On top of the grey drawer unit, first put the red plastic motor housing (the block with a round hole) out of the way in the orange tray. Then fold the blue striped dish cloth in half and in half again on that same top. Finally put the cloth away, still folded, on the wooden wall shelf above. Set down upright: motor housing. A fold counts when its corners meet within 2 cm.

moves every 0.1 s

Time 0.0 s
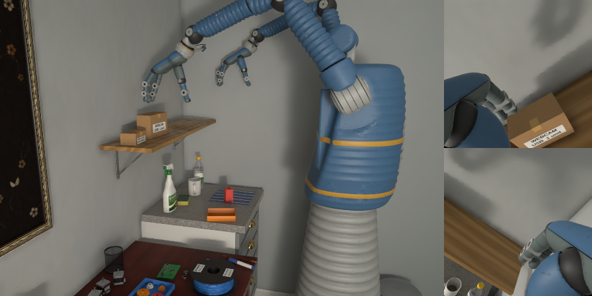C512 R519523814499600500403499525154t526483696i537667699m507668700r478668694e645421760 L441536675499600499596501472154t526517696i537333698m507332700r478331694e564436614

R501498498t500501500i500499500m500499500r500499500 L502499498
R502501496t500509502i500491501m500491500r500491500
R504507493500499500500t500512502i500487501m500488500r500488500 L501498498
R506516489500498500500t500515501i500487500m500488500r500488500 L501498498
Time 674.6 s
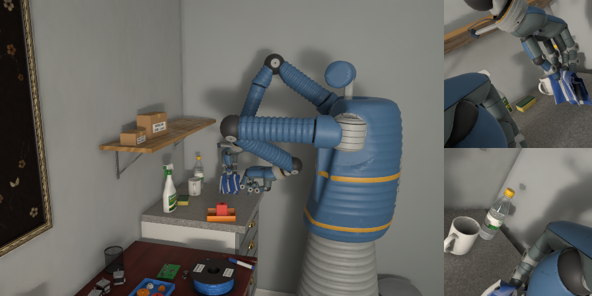C512 R511657768497600507475492597000t528566696i537590699m507585698r478585694e574495737 L540664704468590528583541464000t536431629i532424698m511430620r482435607e516561617

R507497502502489500500e501498497
R507497501502489500500e501498497
R508497501502489500500e501498498
R508498500501488500500
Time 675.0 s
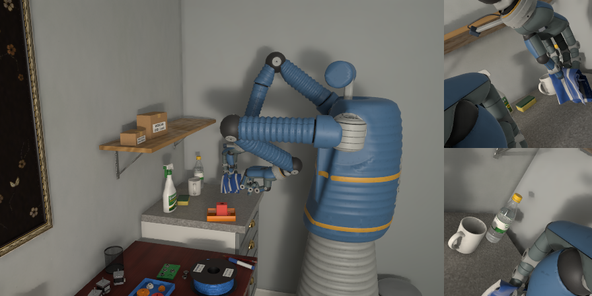C512 R513656769496600509464491593000t528566696i537590699m507585697r478585694e575493735 L540664704468590528583541464000t536431629i532424698m511430620r482435607e516561617

R508499500502488500500
R508499500502489501500
R508498501502489501500
R509498501501489502500
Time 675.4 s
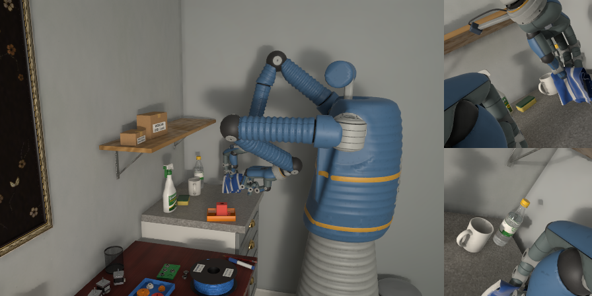C512 R515656769494599510449488585000t528566695i537590699m507585697r478585694e576492736 L540664704468590528583541464000t536431629i532424698m511430620r482435607e516561617

R509498501501489502500
R510499500501489502500
R510499500501489501500
R510499500502489501500
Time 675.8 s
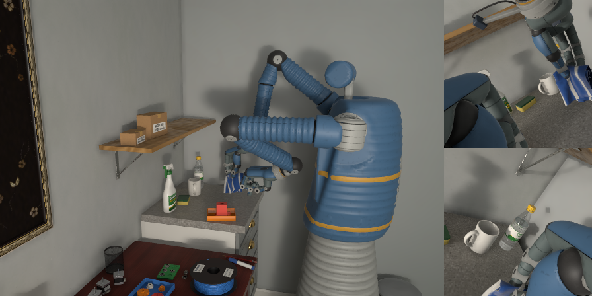C512 R518656770491599511438486577000t528566695i537590699m507585697r478585694e578491742 L540664704468590528583541464000t536431629i532424698m511430620r482435607e516561617

R510498500501489502500
R511498500501489502500
R511498500501488502500
R512499500501488501500
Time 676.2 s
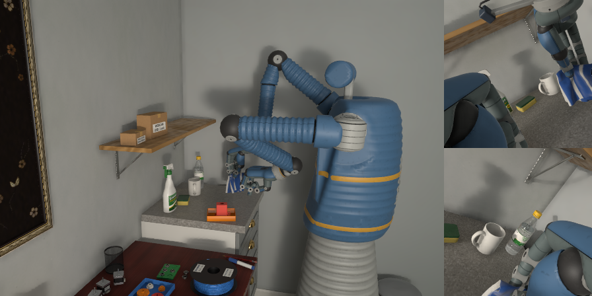C512 R520656770487599511430483569000t528567695i537590699m507585697r478585694e580491750 L540664704467590528583541464000t536431629i532424698m511430620r482435607e516561617

R513499499501488501500
R513499498501489502500
R513499498501489502500
R513499498501489502500
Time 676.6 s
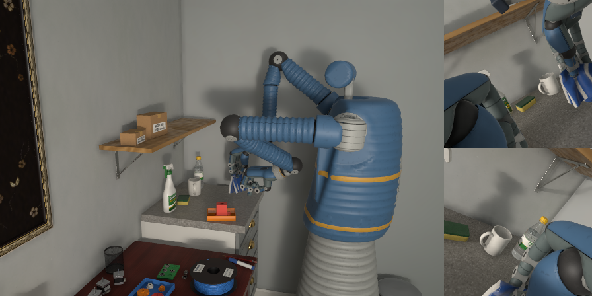C512 R524656770483598511420480556000t528567695i537591699m507585697r478585694e582492759 L540664704467590528583541464000t536431629i532424698m511430620r482435607e516561617

R514499498501489501500
R514498498501489502500
R514499498501489502500
R514499497501489502500
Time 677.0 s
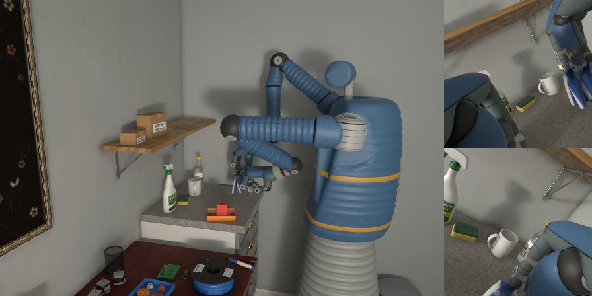C512 R528656769480597510413477545000t528567695i537591699m507585697r478585694e585493767 L540664704467590528583541464000t536431629i532424698m511430620r482435607e516561617

R515500497501488501500
R515499497501489501500
R514499498501489501500
R512499498501491501500
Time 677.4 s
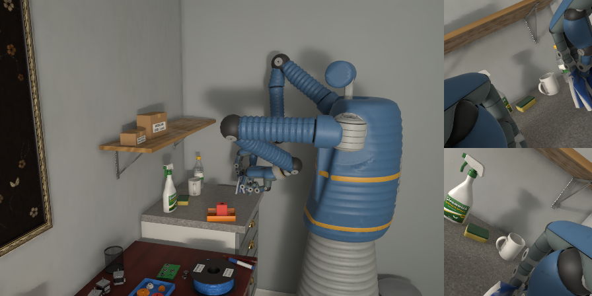C512 R533656769477597508409475532000t528567695i537591699m507585697r478585694e588494774 L540664704467590528583541464000t536431629i532424698m511430620r482435607e516561617

R510499498500493501500
R508499498500495501500
hold
hold
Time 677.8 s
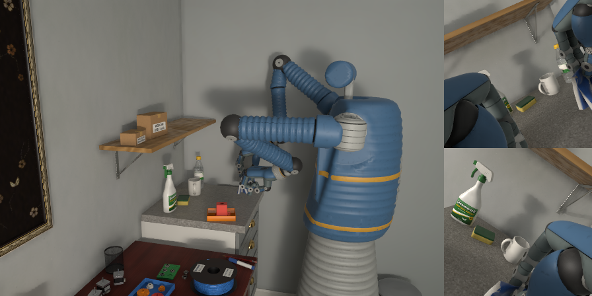C512 R535656768475597507407474525000t528567695i537591699m507585697r478585694e590495778 L540664704467590528583541464000t536431629i532424698m511430620r482435607e516561617

hold
hold
hold
hold
hold
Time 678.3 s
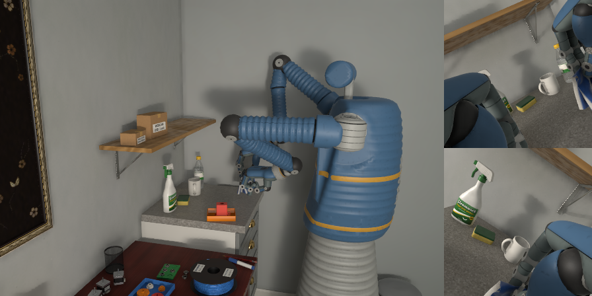C512 R535656768475597507407474525000t528567695i537591699m507585697r478585694e590495779 L540664704467590528583541464000t536431629i532424698m511430620r482435607e516561617

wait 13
R500500498
R499502499500499500500
R497504499
R495506500
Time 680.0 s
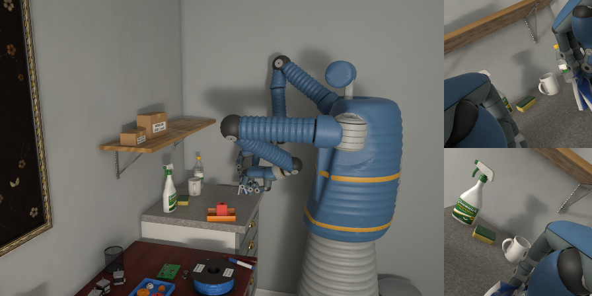C512 R535657768475597507406474524000t528567695i537591699m507585697r478585694e590496779 L540664704467590528583541464000t536431629i532424698m511430620r482435607e516561617

R493508500
R491508500
R490508501
R490508501
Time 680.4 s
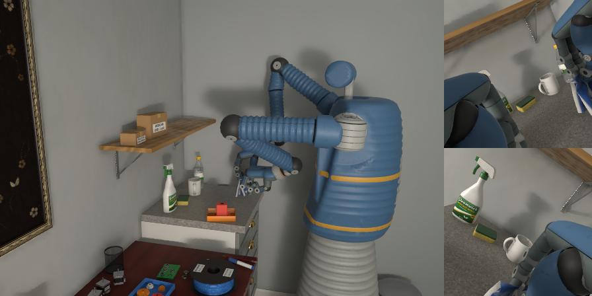C512 R532660769475597507406474524000t528567695i537591699m507585697r478585694e587499779 L540664704467590528583541464000t536431629i532424698m511430620r482435607e516561617

R490508502
R489508502
R489508502
R488507502
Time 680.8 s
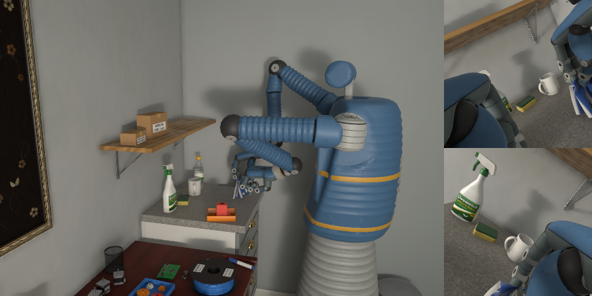C512 R528664770475597506406475524000t528567695i537591699m507585697r478585694e584503779 L540664704467590528583541464000t536431629i532424698m511430620r482435607e516561617

R488506502
R488506502
R488506502
R488507502
